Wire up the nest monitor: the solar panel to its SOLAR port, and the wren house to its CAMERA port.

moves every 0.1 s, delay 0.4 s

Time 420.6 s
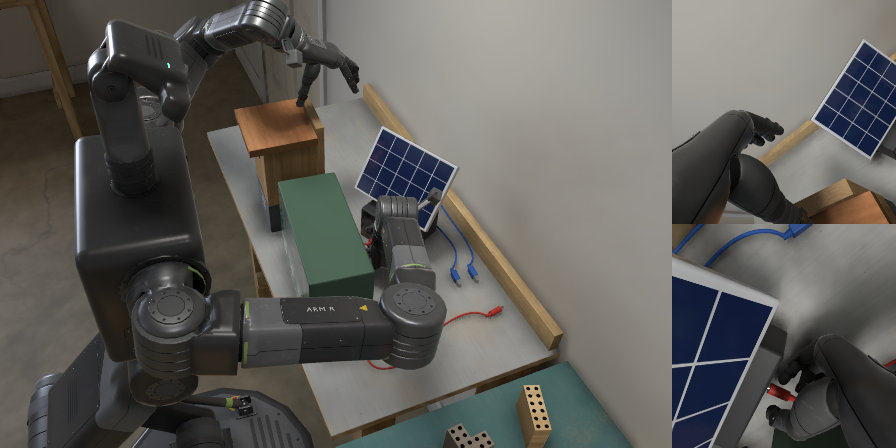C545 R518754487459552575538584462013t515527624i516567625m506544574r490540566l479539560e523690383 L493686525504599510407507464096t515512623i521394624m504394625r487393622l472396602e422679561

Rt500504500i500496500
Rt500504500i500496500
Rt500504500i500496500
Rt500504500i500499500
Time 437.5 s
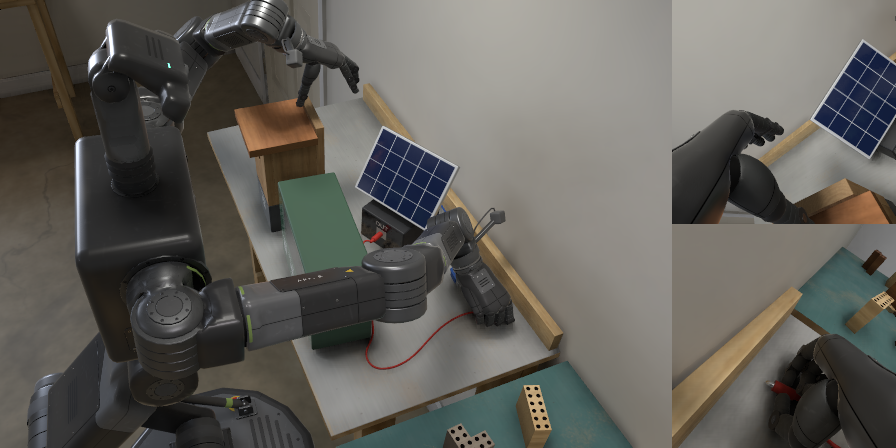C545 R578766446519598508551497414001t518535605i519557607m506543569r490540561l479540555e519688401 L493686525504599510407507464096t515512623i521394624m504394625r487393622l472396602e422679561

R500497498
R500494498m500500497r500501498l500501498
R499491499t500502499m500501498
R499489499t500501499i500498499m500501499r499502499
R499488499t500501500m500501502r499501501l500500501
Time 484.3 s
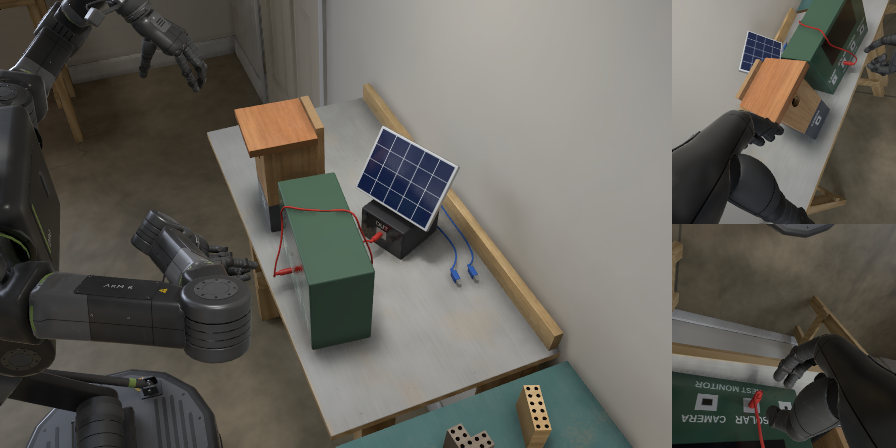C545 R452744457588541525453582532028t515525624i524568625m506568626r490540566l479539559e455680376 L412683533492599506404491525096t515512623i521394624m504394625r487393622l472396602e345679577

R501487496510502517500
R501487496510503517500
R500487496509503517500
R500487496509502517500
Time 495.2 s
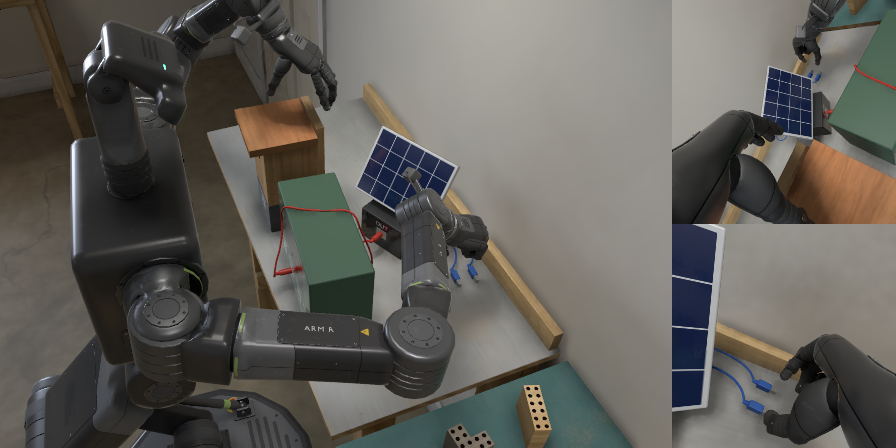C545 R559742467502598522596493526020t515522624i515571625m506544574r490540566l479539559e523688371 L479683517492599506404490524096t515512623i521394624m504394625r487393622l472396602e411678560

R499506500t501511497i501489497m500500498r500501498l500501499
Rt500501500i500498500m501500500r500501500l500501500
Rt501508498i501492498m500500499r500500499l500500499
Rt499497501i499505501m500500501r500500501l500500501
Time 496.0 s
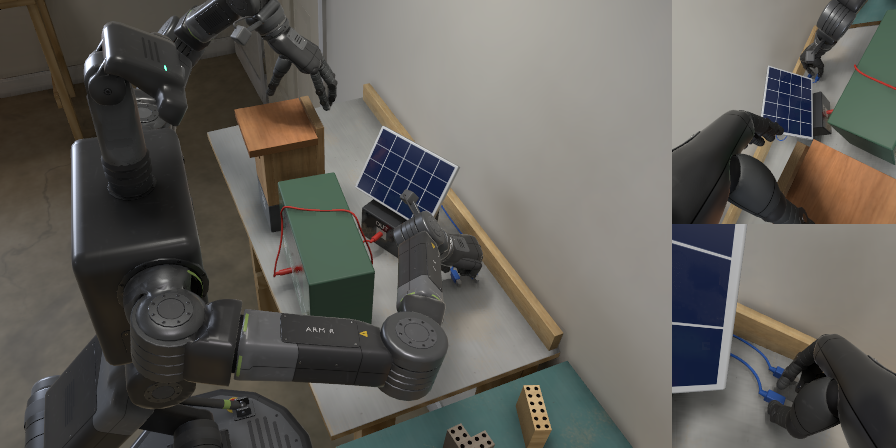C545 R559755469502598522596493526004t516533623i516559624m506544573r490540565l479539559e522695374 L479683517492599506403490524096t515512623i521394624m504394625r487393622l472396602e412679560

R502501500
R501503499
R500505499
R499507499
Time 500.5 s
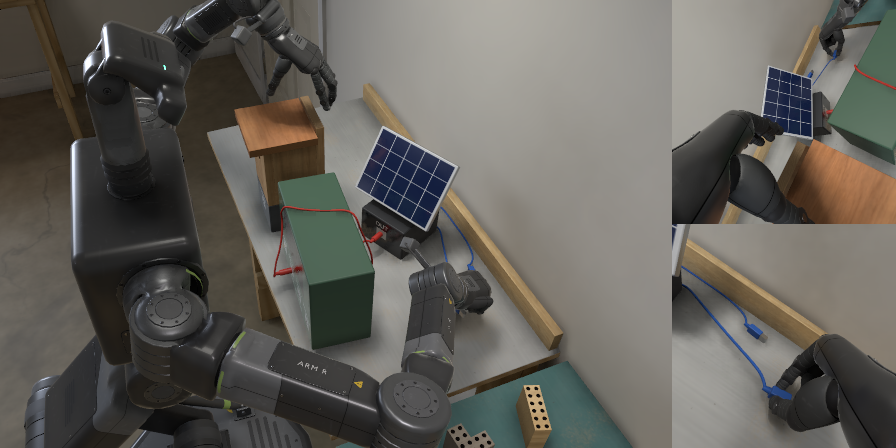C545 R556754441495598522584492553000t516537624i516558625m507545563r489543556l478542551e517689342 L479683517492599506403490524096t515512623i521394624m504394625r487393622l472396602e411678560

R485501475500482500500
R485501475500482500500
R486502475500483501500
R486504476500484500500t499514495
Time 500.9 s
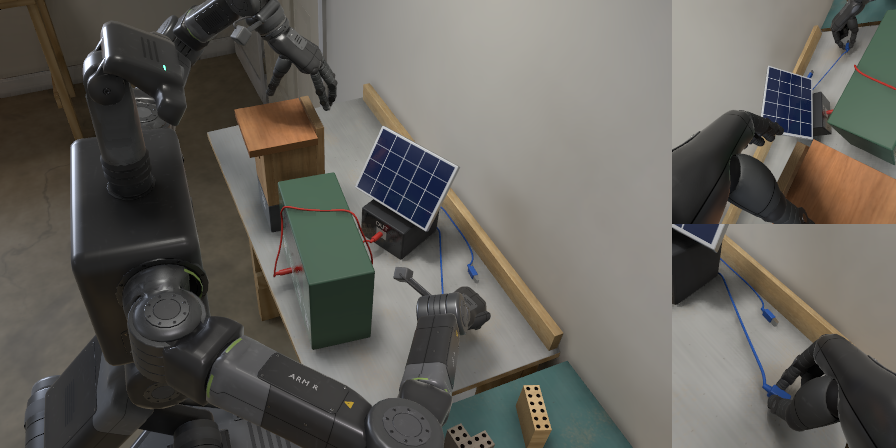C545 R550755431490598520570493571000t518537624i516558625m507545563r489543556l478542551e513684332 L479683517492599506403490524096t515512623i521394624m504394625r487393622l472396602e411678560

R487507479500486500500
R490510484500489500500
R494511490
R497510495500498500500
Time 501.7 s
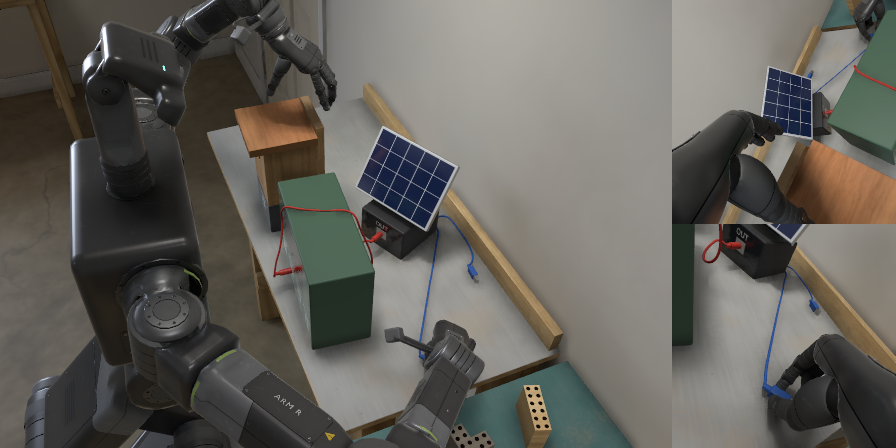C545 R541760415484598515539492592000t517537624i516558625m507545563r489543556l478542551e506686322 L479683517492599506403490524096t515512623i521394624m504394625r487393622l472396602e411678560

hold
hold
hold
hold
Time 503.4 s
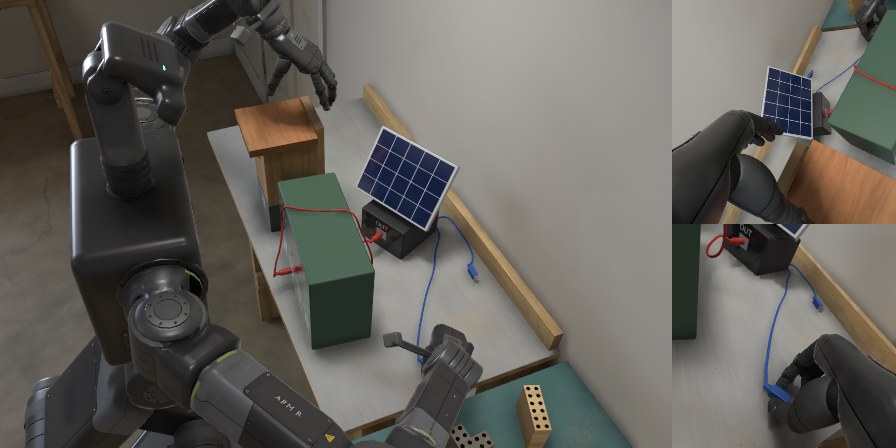C545 R540761415484598515539493592005t516533624i516561626m507545563r489543556l478542551e506687322 L479683517492599506403490524096t515512623i521394624m504394625r487393622l472396602e411678560

Rt500498500m500500505r500500502l500500503
Rt500498500r500500502l500500503
hold
R500499500m499500502r500500502
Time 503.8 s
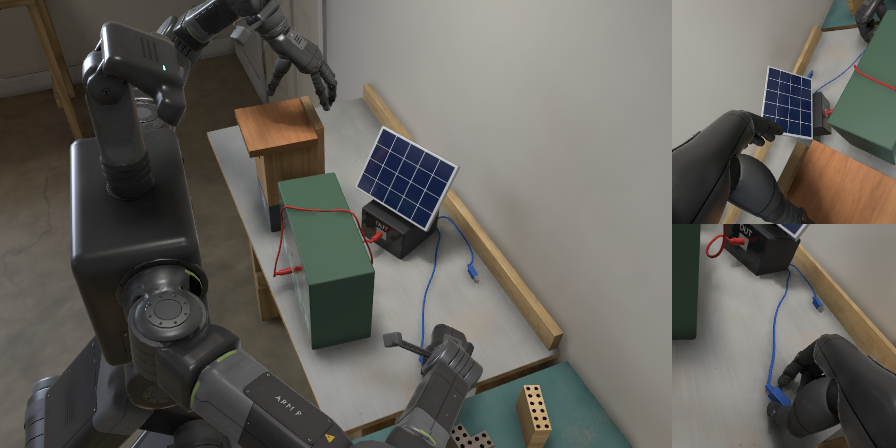C545 R540761415484598515539493592011t515529624i515566626m507544568r490541562l479539555e506687322 L479683517492599506403490524096t515512623i521394624m504394625r487393622l472396602e411678560

R500496500l500500501
R500492500
R501487502r500500501
R502484505500501500500t500501500e503490502
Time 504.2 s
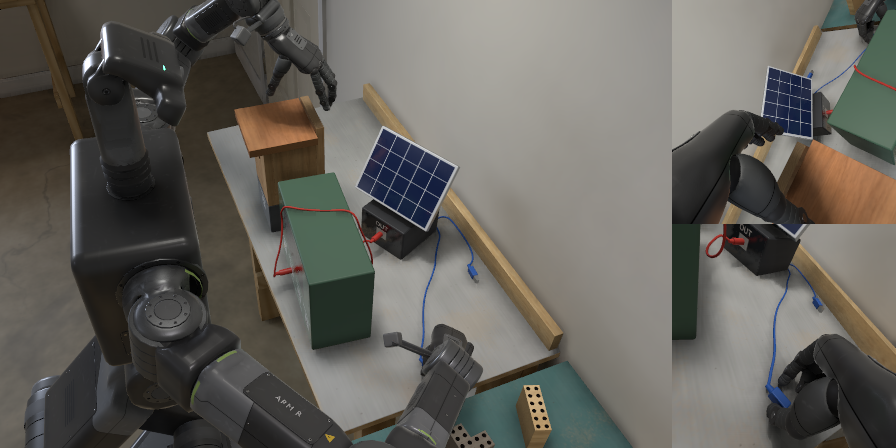C545 R540761415484598515539493592013t515527624i515566626m507544573r490541565l479539558e506687322 L479683517492599506403490524096t515512623i521394624m504394625r487393622l472396602e411678560

R506483510500505500500
R510484515500510500500
R512488519500514500500
R512492521500516500500
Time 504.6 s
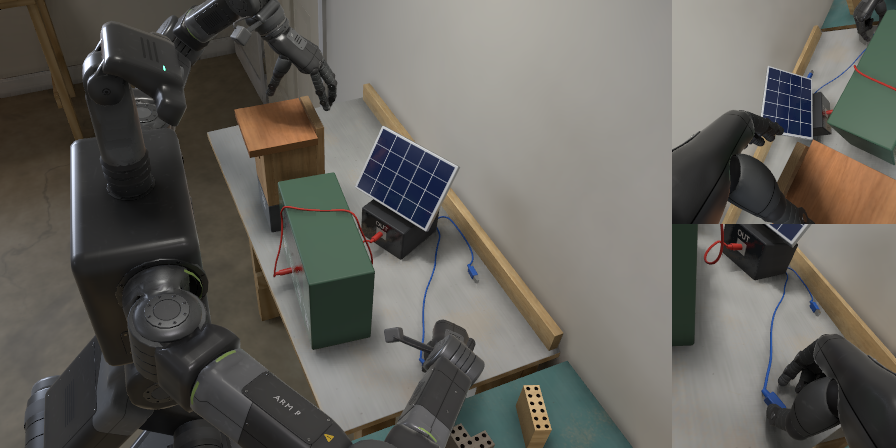C545 R541756416484598515539492592013t515527624i515566626m506544574r490540566l478539559e507684322 L479683517492599506403490524096t515512623i521394624m504394625r487393622l472396602e411679560

R513494521500517500500
R514495520500518500500
R515495520501519499500
R514495520501519499500
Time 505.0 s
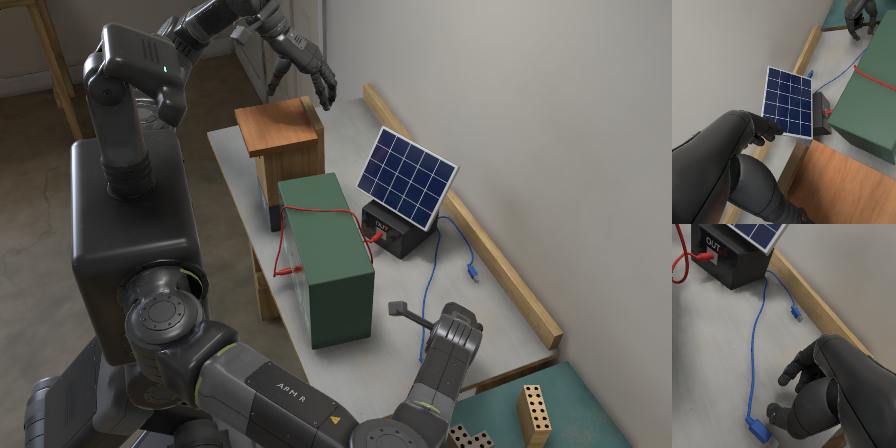C545 R546752423487598517555493583012t515528624i515566626m506544574r490540566l478539559e511679327 L479683517492599506403490524096t515512623i521394624m504394625r487393622l472396602e412679560

R514496520501518499500
R514495520500518499500e510507522
R513496522500518500500
R513495524501517500500
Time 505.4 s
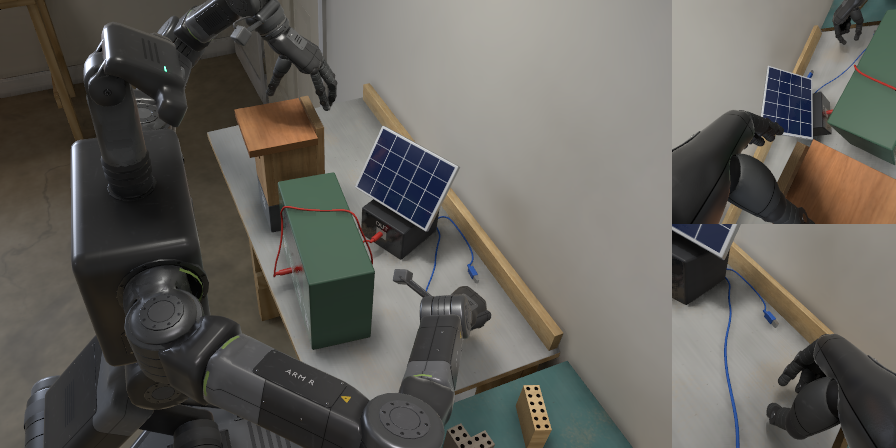C545 R552750432492598520574492566012t515528624i515566626m506544574r490540566l478539559e515680334 L479683517492599506403490524096t515512623i521394624m504394625r487393622l472396602e412679560

R513497526501514499500
R513498529500512499500
R512500532500509500500
R511502534500507500500e506503540
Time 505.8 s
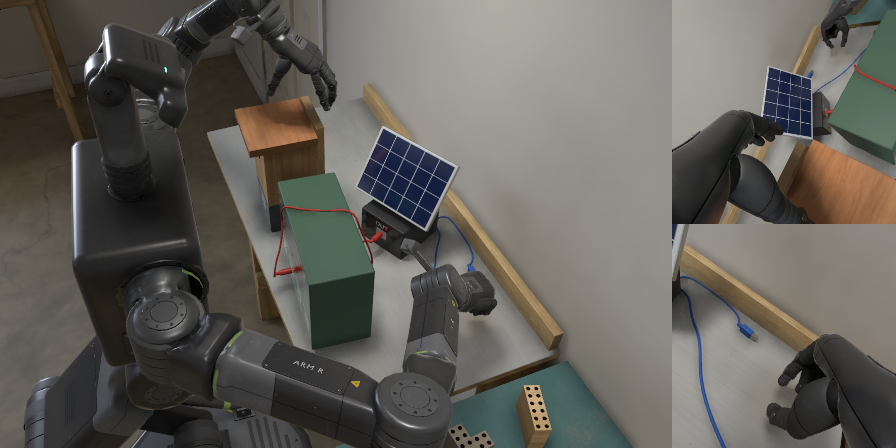C545 R559748443498597523590492543012t515528624i515566626m506544574r490540566l478539559e519683344 L479683517492599506403490524096t515512623i521394624m504394625r487393622l472396602e412679560

R511503534500506499500
R511504533500506499500
R510509531500505499500
R509510529501504499500
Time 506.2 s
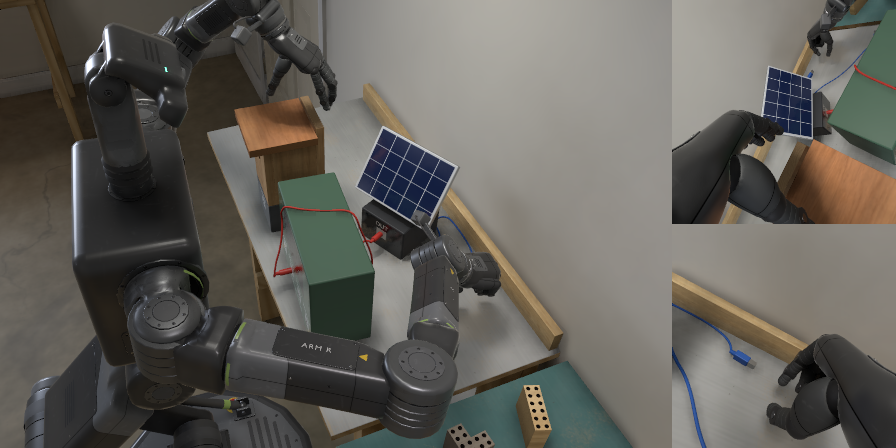C545 R564749455501597522594492533012t515528624i515566626m506544574r490540566l478539559e523686360 L479683517492599506404490524096t515512623i521394624m504394625r487393622l472396602e412679560

R505510521
R502507511
R500504503
R499500500500500500500
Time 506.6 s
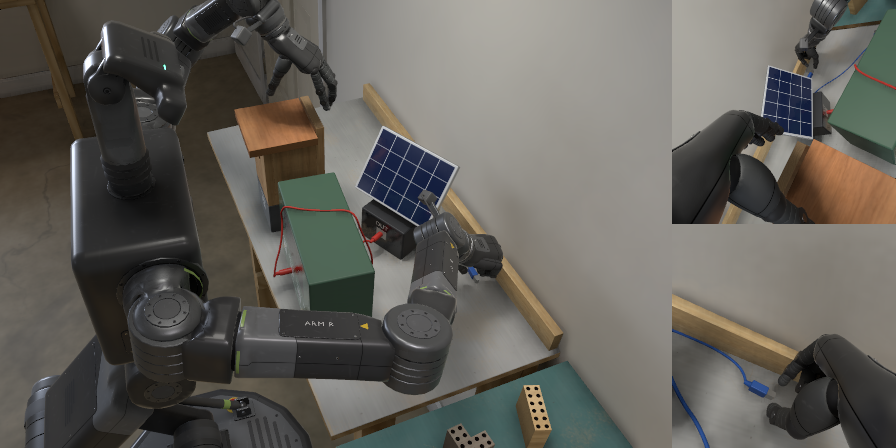C545 R569752469503597522596491526012t515528624i515566626m506544574r490540566l478539559e523689376 L479683517492599506403490524096t515512623i521394624m504394625r487393622l472396602e411678560

hold
hold
R500499499500500499500i500498499
R500499499501500497500t500502500i500496499e500498500
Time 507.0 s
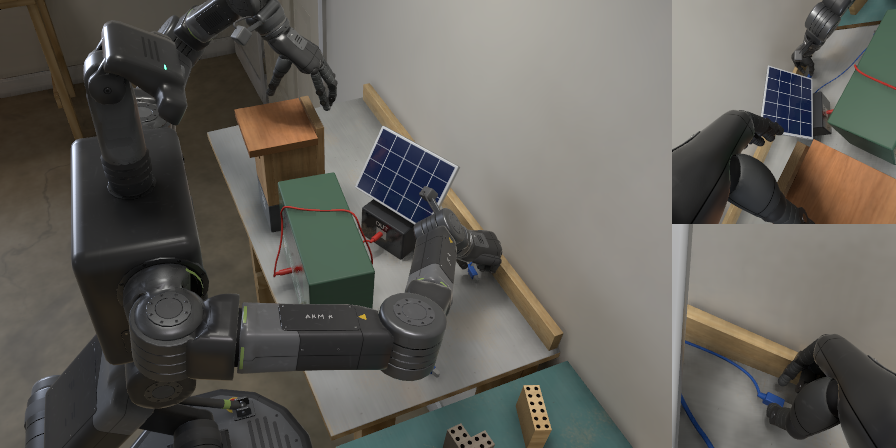C545 R569755472503597522596491525012t515528624i515566626m506544574r490540566l478539559e522691380 L479683517492599506404490524096t515512623i521394624m504394625r487393622l472396602e412678560

R498500498501500495500t501507499i501492498m500500498r500500499l501500499
R498502498501500496500t500502500i500499500m501500500r501500500l501500500
R498505499t500506499i500495499m500500499r500500499l501500499
R500506500t499497501i499504501m500500501r500500501l500500501
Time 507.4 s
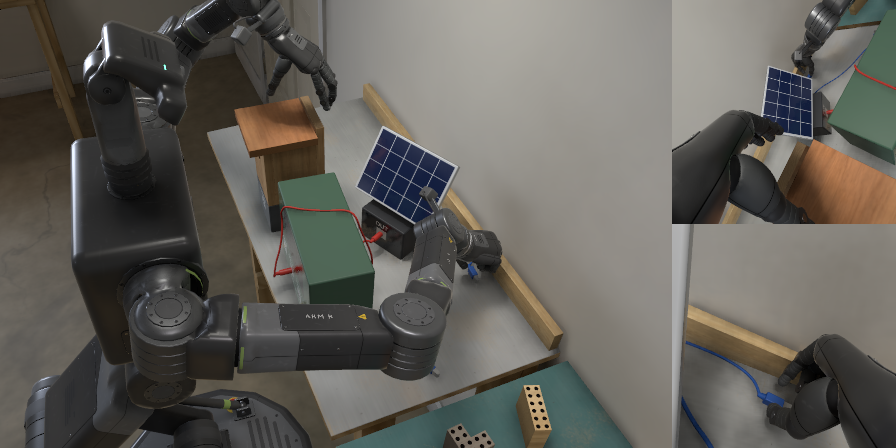C545 R569755472505597523596489525011t515528624i515565625m506544574r490540566l478539559e522691380 L479683517492599506403490524096t515512623i521394624m504394625r487393622l472396602e411678560

R499507500
R499508499
R499506498
R500504498
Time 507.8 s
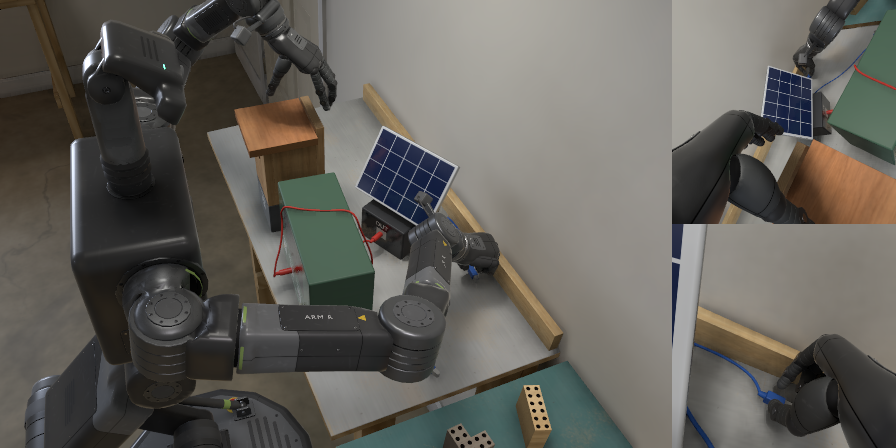C545 R569757472508597523596486525004t515533624i516560624m506544573r490540565l479539559e522692380 L479683517492599506403490524096t515512623i521394624m504394625r487393622l472396602e411678560

R500502499
R499501499
hold
hold
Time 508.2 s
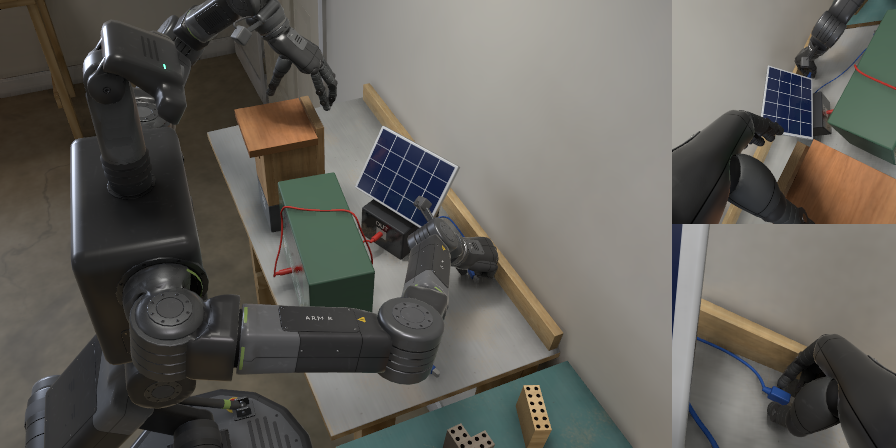C545 R569760472508597523596486525009t515530625i515564625m506544574r490540566l479539560e521694380 L479683517492599506403490524096t515512623i521394624m504394625r487393622l472396602e411678560

Rt500505500i500498500
Rt500507499i500496500
Ri500496500
Rt500506500i500495500
Ri501495500
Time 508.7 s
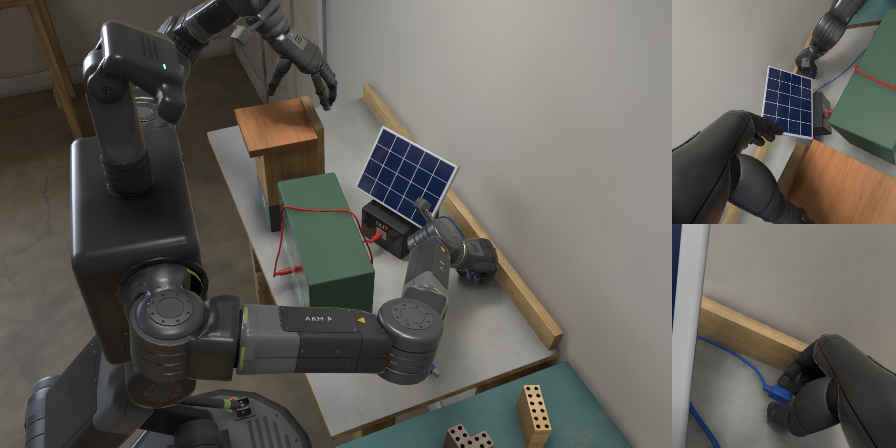C545 R569760472508597523596486525009t515530625i515564625m506544574r490540566l479539560e521695380 L479683517492599506403490524096t515512623i521394624m504394625r487393622l472396602e411678560

Rt501502499i501496499r500500499
Rt501508496i502491496m500500498r500500497l500500498
Rt501514494i502486494m500500497l501500497
Rr500500497
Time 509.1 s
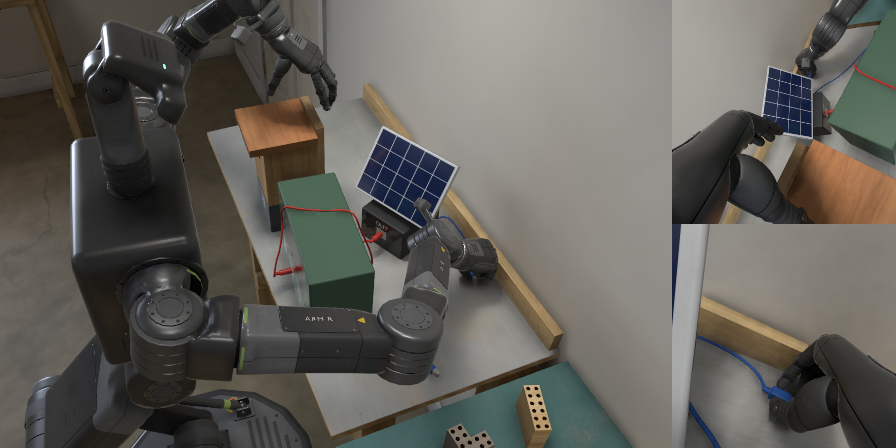C545 R569760472508597523596486525001t515536625i515560626m506544574r490540566l479539560e521695380 L479683517492599506403490524096t515512623i521394624m504394625r487393622l472396602e411678560

Rt502515495m500500497r500500497l501501497
Rm500500497r500500497
Rm500500497r500500497l500500498
Rm500500497r500500497l500500498
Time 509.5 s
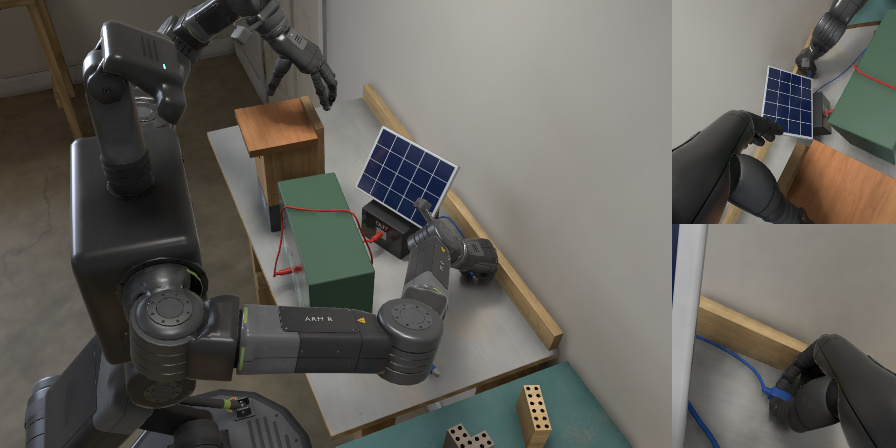C545 R569760472508597523596486525000t515536624i516558625m506544572r490540564l479539557e521695380 L479683517492599506403490524096t515512623i521394624m504394625r487393622l472396602e411678560

hold
R499497499m500500497r500501497l500501498
R499494498
R499492495m500500497r500501498l500501498
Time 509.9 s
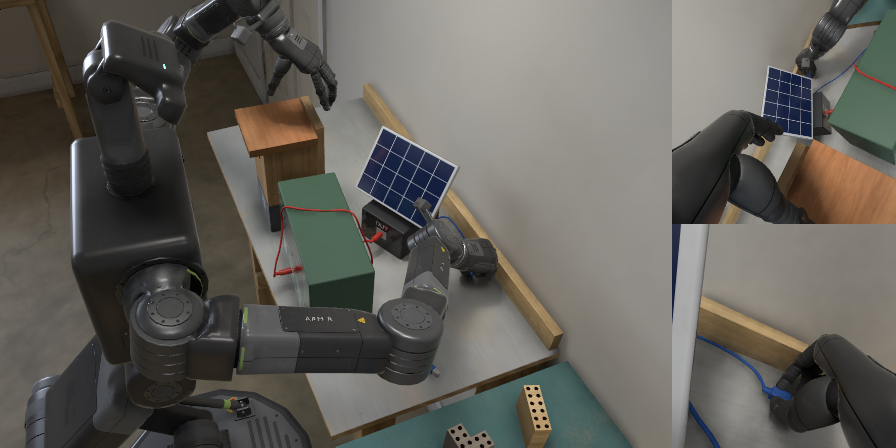C545 R569760472508597523596486525000t515537624i516558625m506544568r490540560l479540554e521695380 L479683517492599506403490524096t515512623i521394624m504394625r487393622l472396602e411678560

R498491490
R497491484501499500500m500501497r500501499l500501499
R497491478500496500500e503490476
R497492473500493500500
R497494471500491501500
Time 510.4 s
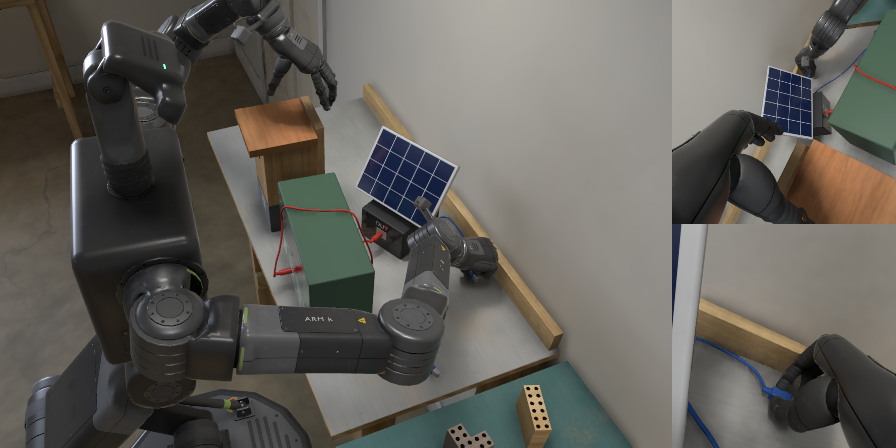C545 R569758471508597523596486525000t515537624i516558625m506544565r490541557l479541552e522693378 L479683517492599506403490524096t515512623i521394624m504394625r487393622l472396602e411678560

R497496470499490501500
R499496470499488501500
R499497471499487501500e497487471
R498498473500487501500
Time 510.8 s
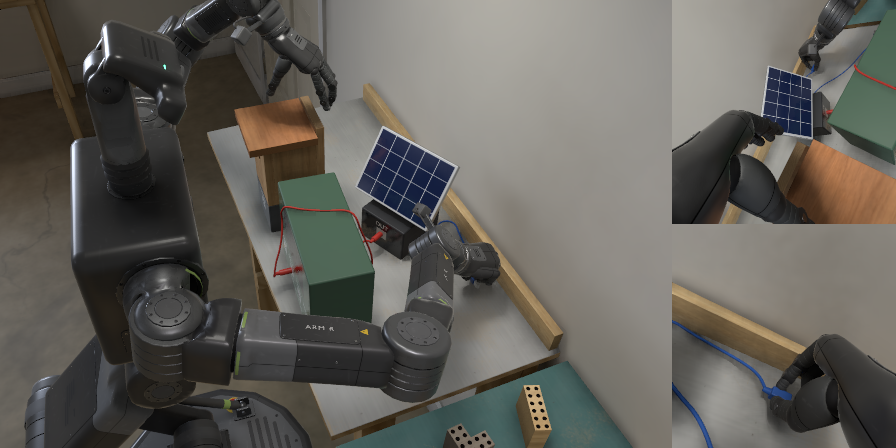C545 R568755462507597524594486532000t515537624i516558625m506545563r490542557l478542551e523690366 L479683517492599506404490524096t515512623i521394624m504394625r487393622l472396602e411678560

R497499476499486501500
R496500479499484501500
R496499483499483501500
R496500485499482502500e500479496
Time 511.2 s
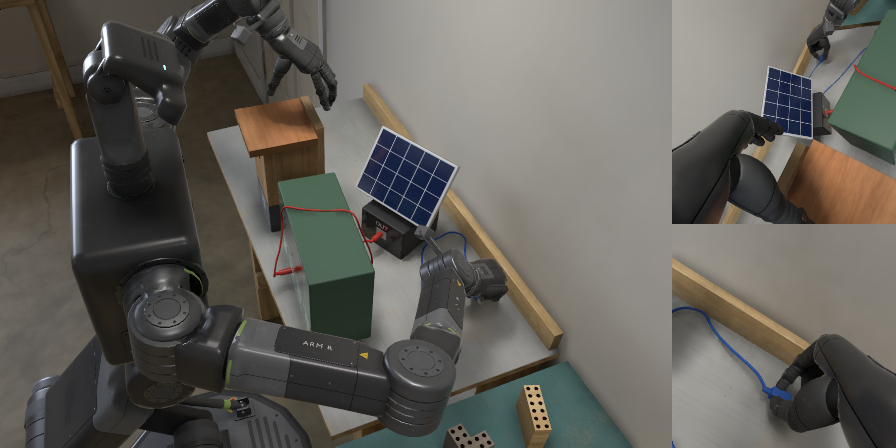C545 R567754450502597523587487547000t515537624i516558625m506545563r490542557l478542551e521686354 L479683517492599506403491524096t515512623i521394624m504394625r487393622l472396602e411678560

R497500486499482501500
R498500487499483501500e497507490
R497500487499482501500
R496500486499481501500
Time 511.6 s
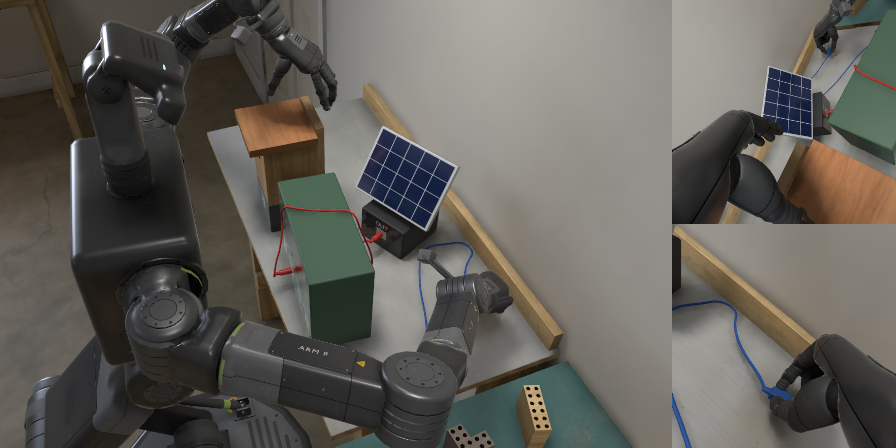C545 R565755442495598521574489566000t515537624i516558625m506545563r490542557l478542551e520679349 L479683517492599506403490524096t515512623i521394624m504394625r487393622l472396602e411678560

R496500486499481501500
R495500486499482501500
R495501487499482501500
R496501487499482501500
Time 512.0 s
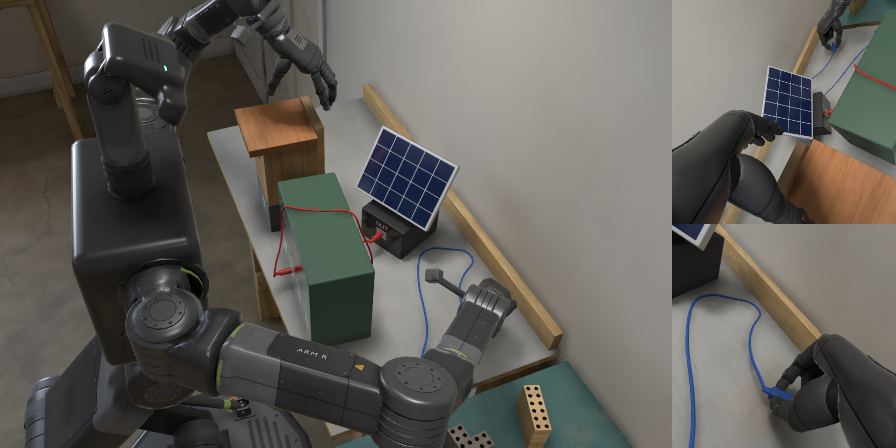C545 R564755437489598518555491583000t515537624i516558625m506545563r490542557l478542551e519684344 L479683517492599506404490524096t515512623i521394624m504394625r487393622l472396602e412679560

R497503488499484501500
R497506489500486501500
R497509491500490501500
R498510493500495500500
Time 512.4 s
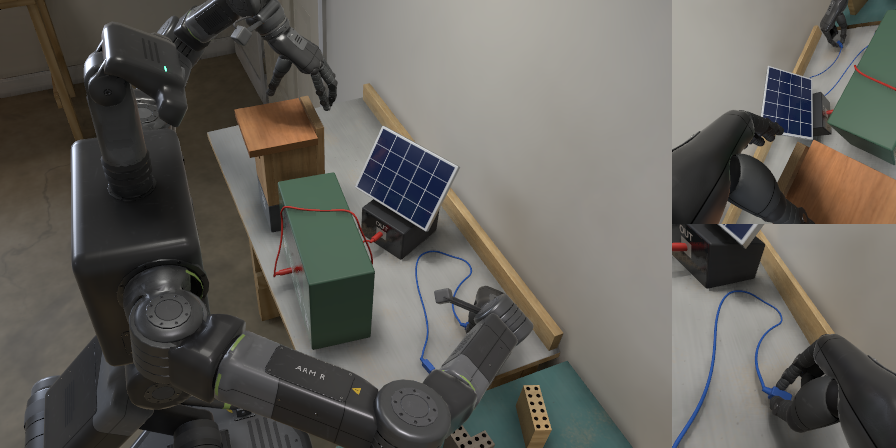C545 R562756431483598512532494594000t515537624i516558625m506545563r490542557l478542551e518691343 L479683517492599506403490524096t515512623i521394624m504394625r487393622l472396602e412679560

R498507495
hold
hold
hold
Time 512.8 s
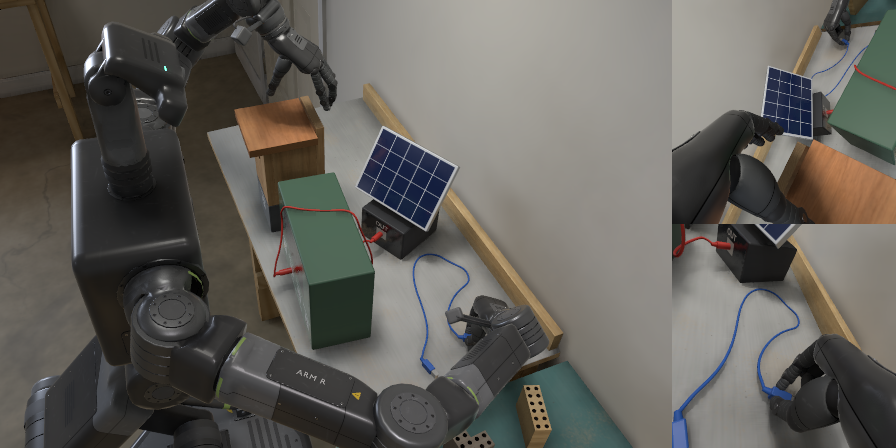C545 R561759427480598509516494599000t515537624i516558625m506545563r490542557l478542551e518695345 L479683517492599506403490524096t515512623i521394624m504394625r487393622l472396602e412679560

Rt501507497i501494498
R499500500t501500500i500499500
Rt500499500i500501500
Rt500499500i500502500
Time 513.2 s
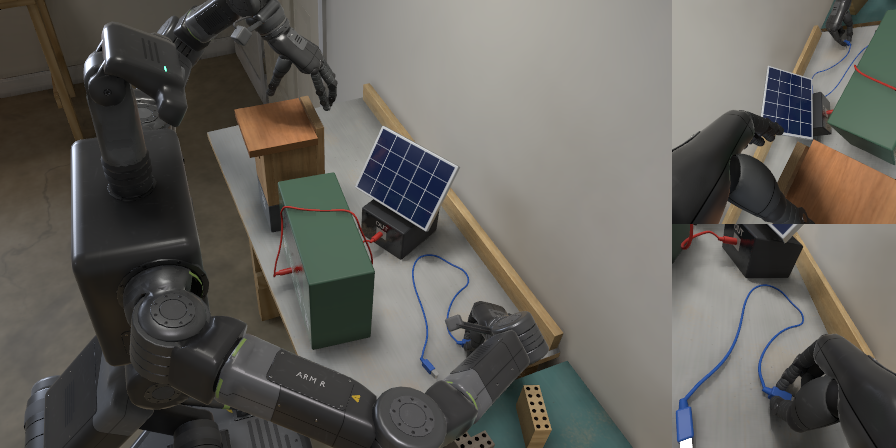C545 R561760426480598509515494599000t515537624i516558625m506545563r490542557l478542551e517695344 L479683517492599506403490524096t515512623i521394624m504394625r487393622l472396602e412679560

Rt500498500i500502500
Rt500498500i500503500
Rt500493500i500505500m500499504r500498502l500499501
R500499499i499504500r500498506l500498505
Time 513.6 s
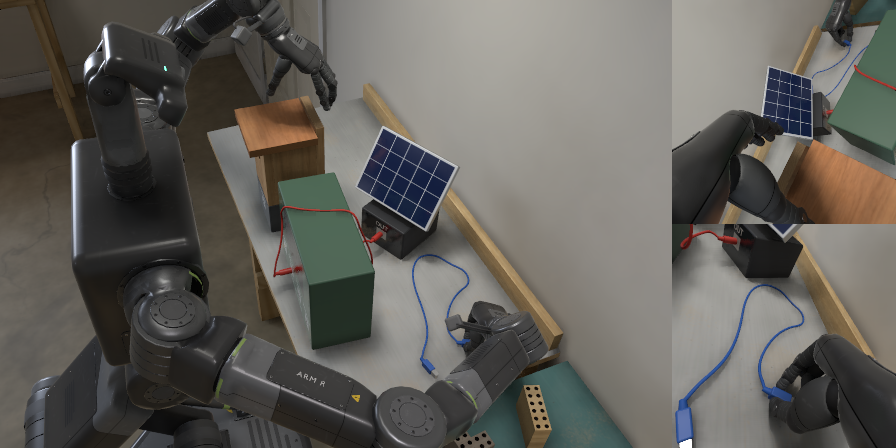C545 R561760426480598509515494599003t515535624i516560625m506545562r490542557l478542551e517695344 L479683517492599506403490524096t515512623i521394624m504394625r487393622l472396602e412679560

Rm500499508r500499506l500499504
Ri499501500m500500505r500500504l500499503
Rm500500504r500500502l500500502
Ri500501500m500500502r500500502
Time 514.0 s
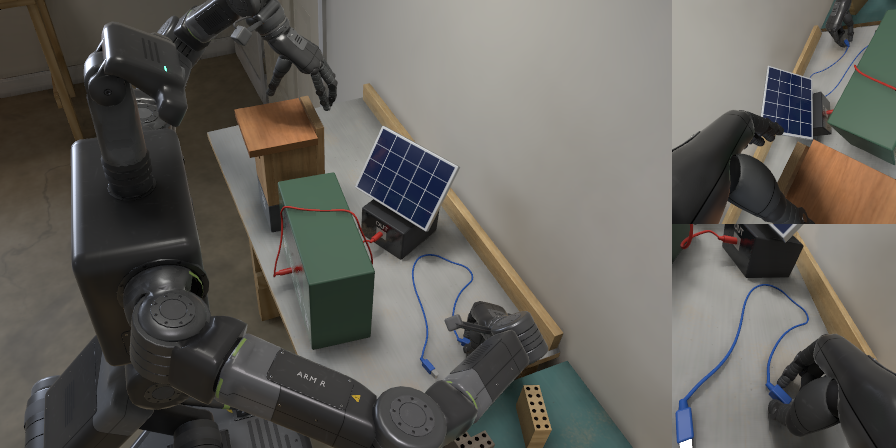C545 R561761426480598509515494599011t515528624i515565625m506544566r490540560l478540554e517695344 L479683517492599506403490524096t515512623i521394624m504394625r487393622l472396602e412679560

R499498499m500500502r500500502
R499495499m500500502r500500503l501499503e501494500
R498491499m500500502
R497485499m500500502
R494485497500503500500
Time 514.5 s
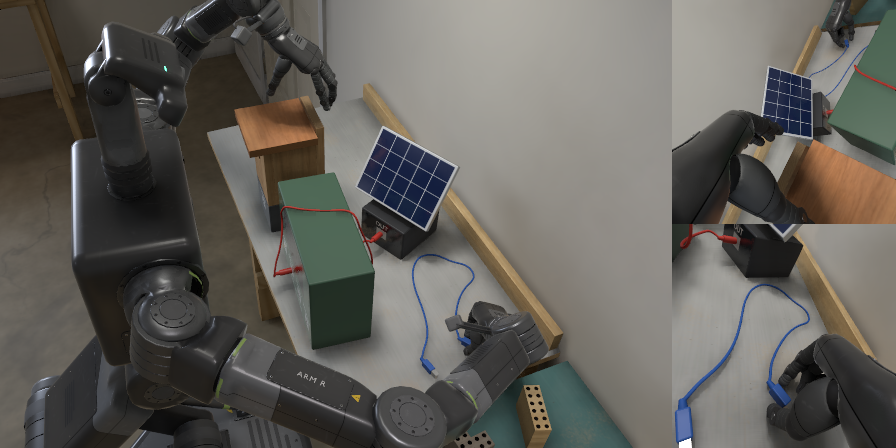C545 R561761426480598509515494599013t515527624i515566625m507544571r490540564l478540557e517695344 L479683517492599506403490524096t515512623i521394624m504394625r487393622l472396602e412679560

R492486494500508500500
R490489492499512500500
R489492490499514500500
R488495490499515501500
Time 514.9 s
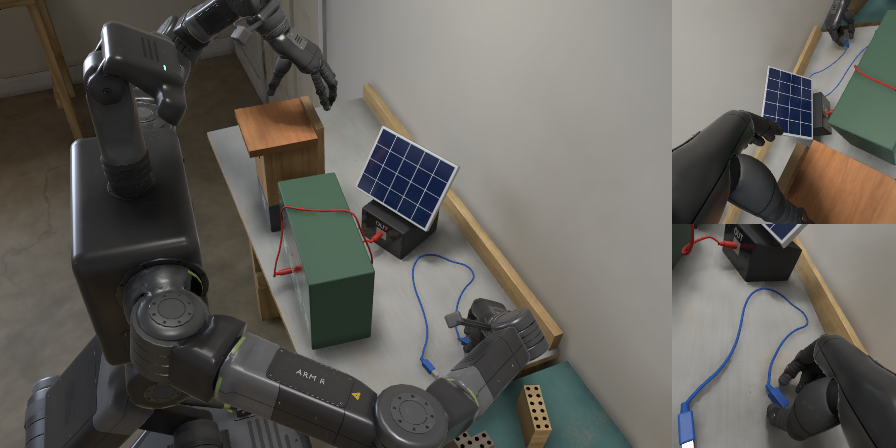C545 R560757426480598509516494599013t515527624i515567625m507543573r490540566l479539559e517692342 L479683517492599506403490524096t515512623i521394624m504394625r487393622l472396602e411678560

R487498490500516501500
R488498491500516500500e492483483
R488499490500517500500
R488498491499517501500
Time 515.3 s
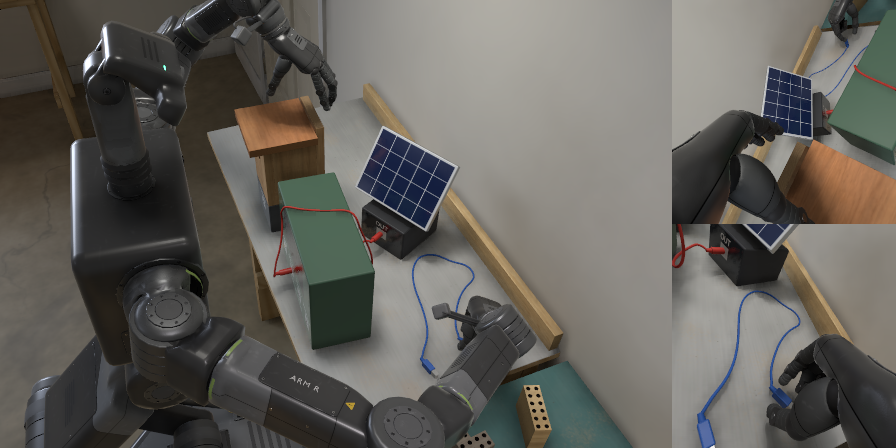C545 R556753423482598511533495594013t515527624i515567625m507544574r490540566l479539559e514687333 L479683517492599506404490524096t515512623i521394624m504394625r487393622l472396602e411678560

R487499491499517501500
R487499492500517501500
R487500491500517501500
R486500491499517500500
